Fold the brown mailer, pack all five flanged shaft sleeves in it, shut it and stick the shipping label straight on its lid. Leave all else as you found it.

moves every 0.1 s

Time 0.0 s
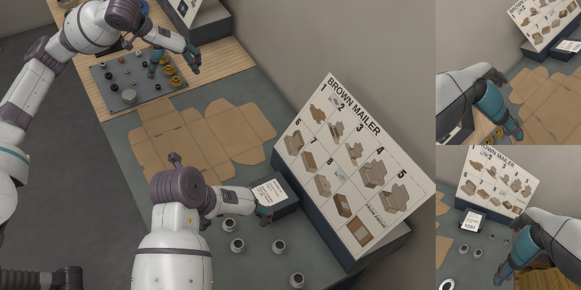C554 R509734361500600500599500517119t521486652i530630654m506630655e469714248 L465734491500600500402500482119t521514652i530370654m506370654e355749521

hold
R500498500e502504502 L500498500
R499492500e505510506 L499492500e504498499
R499485500e506510509 L499485500e506495498
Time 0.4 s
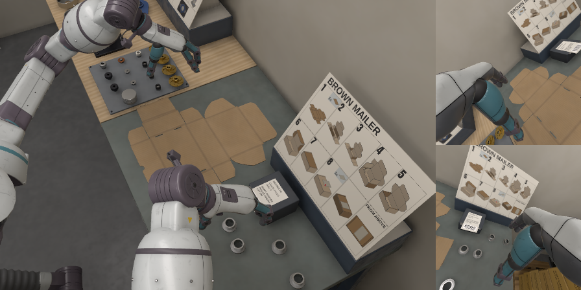C554 R509731361500600500599500517119t521486652i530630654m506630655e470716249 L465732491501600500402501482119t521514652i530370654m506370654e355749521

R500479500e505505511 L500479500e506489498
R500474500500500499500e504499511 L500474500e507484498
R499473500e503498512 L499472499e510485498
R499476500e502495511 L500475499500500499500e508485498
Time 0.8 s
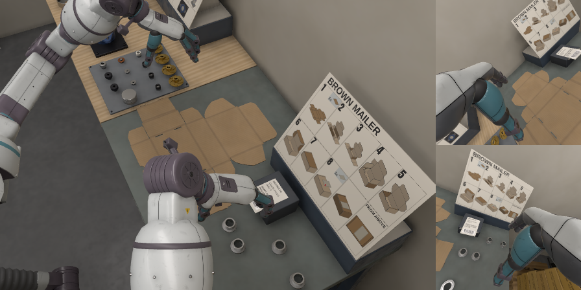C554 R508719361501600501599499517119t521486652i530630654m506630655e472717254 L464720491501600500402501482119t521514652i530370654m506370654e359743520

R501481500e501493507 L501481500e504486498
R501482500e500492506 L500483500e503485498
R500479500e501490508 L500479500e504483498
R499480500e500491507 L500480500e503483498
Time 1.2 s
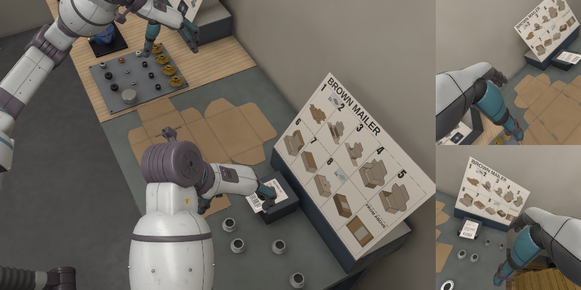C554 R509710361500600500599500517119t521486652i530630654m506630655e472713257 L465712491502600500402501482119t521514652i530370654m506370654e361736519

R500479500e500491508 L500479500e504482498
R501479500e500490508 L500479500e503481498
R500481500e500491508 L500480500e502482498
R500482501e500494509 L500482500e502483498
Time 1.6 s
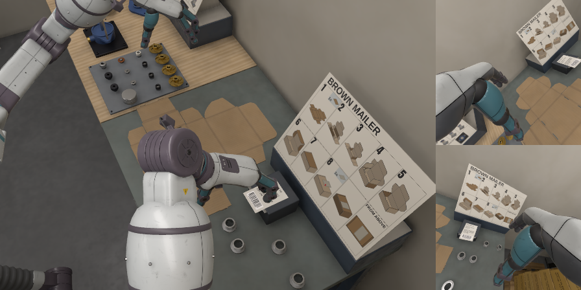C554 R509701361500600500599500517119t521486652i530630654m506630655e472709260 L465703491501600500402501482119t521514652i530370654m506370654e362728518

R501485500e500497509 L501485500e501484498
R501492500e499502509 L501492501500500501500e498487498
R501499501500500501500e500508508 L501498500
Re501506506 L501501500
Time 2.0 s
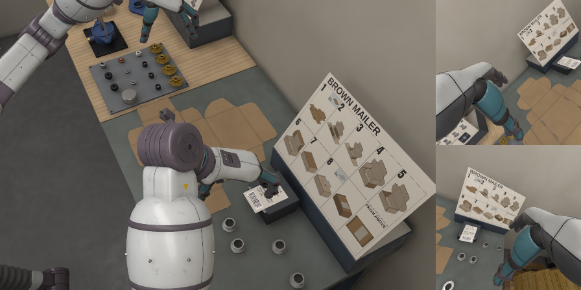C554 R509699361499600501599501517119t521486652i530630654m506630655e472710264 L465700491500600500402500482119t521514652i530370654m506370654e362723517

hold
R500497500
hold
hold
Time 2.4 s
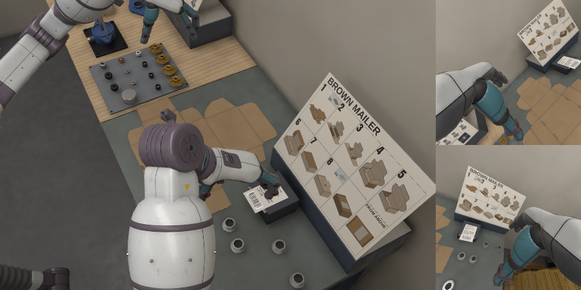C554 R509699361499600500599501517119t521486652i530630654m506630655e473711264 L465700491501600500402500482119t521514652i530370654m506370654e362724517

L500499500 B498504505
B495511514
B491518523
B488524530
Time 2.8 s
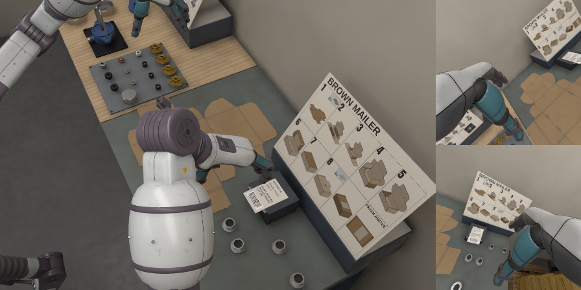C554 R505699374499600501598501522119t521486652i530630654m506630655e473711273 L455700502500600500403500477119t521514652i530370654m506370654e353724522

B485528535
B483531539
B483532541
B483532542
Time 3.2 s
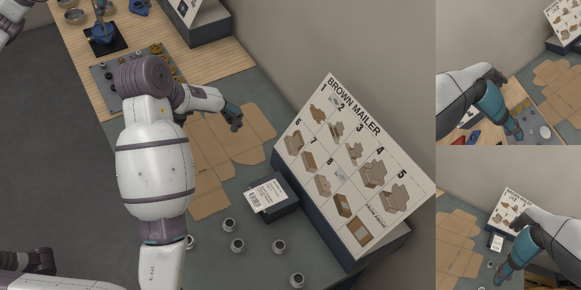C554 R490699408499600500594501533119t521486652i530630654m506630655e471711302 L424700529501600500406501466119t521514652i530370654m506370654e323724535

B484530540
B486527535
B488523529
B491517522
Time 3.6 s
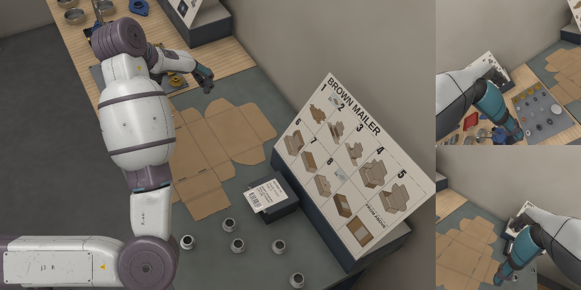C554 R474699435500600500590500543119t521486652i530630654m506630655e466711329 L397700548501600500410501456119t521514652i530370654m506370654e293724544

B495510514
R503501497 B498504505
hold
hold
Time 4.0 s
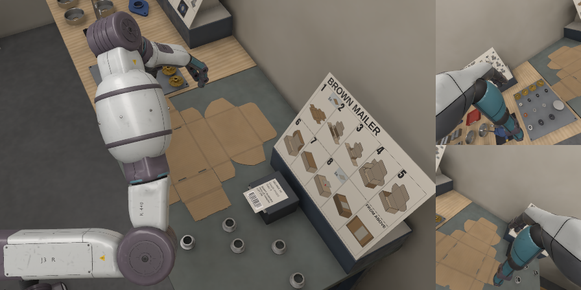C554 R472699437499600500590500544119t521486652i530630654m506630655e465711334 L393700550501600500411501455119t521514652i530370654m506370654e287724546

R500500500500500500500
hold
hold
R500500500
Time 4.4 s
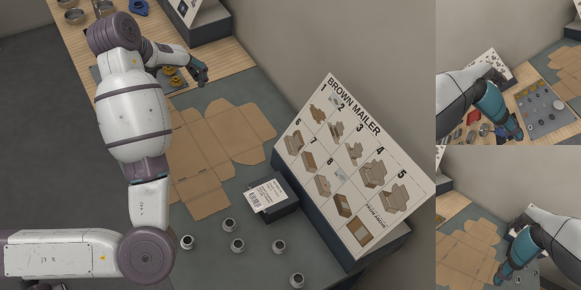C554 R472699438500600500590500544119t521486652i530630654m506630655e465711334 L393700550501600500411501455119t521514652i530370654m506370654e287724546

hold
hold
hold
hold
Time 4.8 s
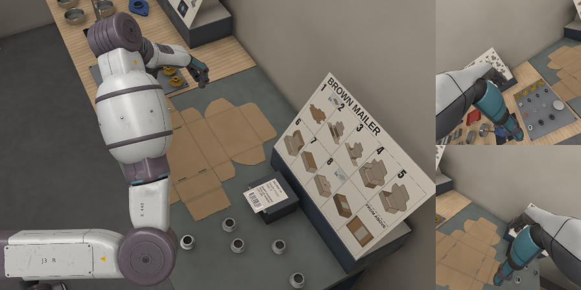C554 R472699437500600500590500544119t521486652i530630654m506630655e465711334 L393700550501600500411500455119t521514652i530370654m506370654e287724546

Li499500500m500510500
Li496500500m500536493
Li493500499m501564468
Li493500499m502560448
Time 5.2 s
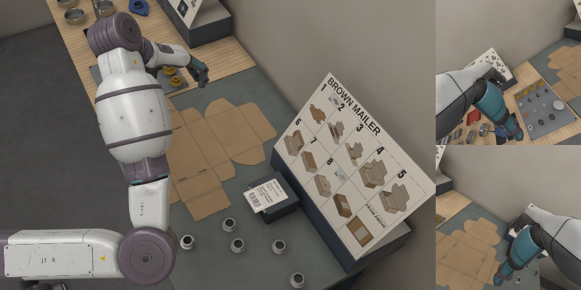C554 R472699438500600500590500544119t521486652i530630654m506630655e465711334 L393700550501600500411501455096t521514652i525371653m506423636e287724546

Lm503537449
hold
hold
Lm500501496
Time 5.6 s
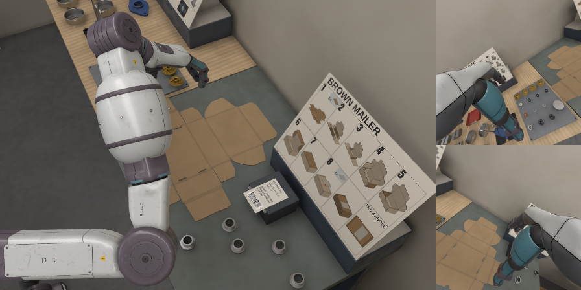C554 R472699438500600500590500544119t521486652i530630654m506630655e465711334 L393700550501600500411501455085t522514652i522371653m508446594e287724546

hold
Rm500499500
Ri498500500m500485501
Ri495500500m500447484
Ri493500499m502430455
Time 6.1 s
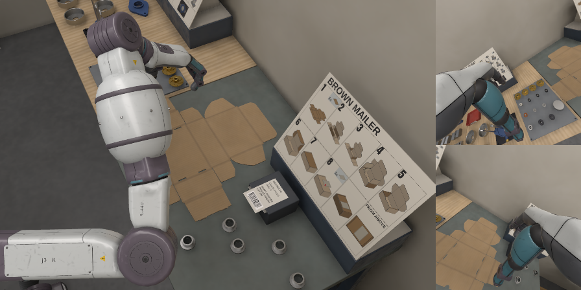C554 R472699438500600500590500544104t521486652i527629653m505593648e465711334 L393700550501600500411501455085t522514652i522371653m508446593e287724546

Ri494500499m503445446
Rm502477460
hold
Rm500498492
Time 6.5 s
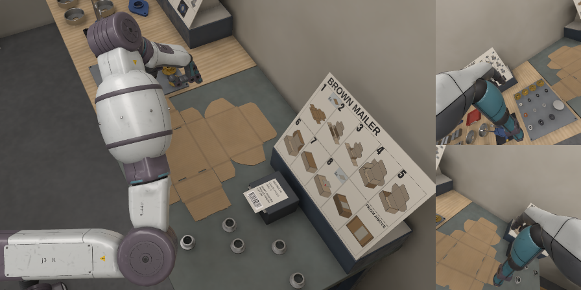C554 R472699438500600500590500544085t521486652i522629653m508555598e465711334 L393700550501600500411501455085t522514652i522371653m508446593e287724546

Rm500500494
hold
hold
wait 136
L502501499
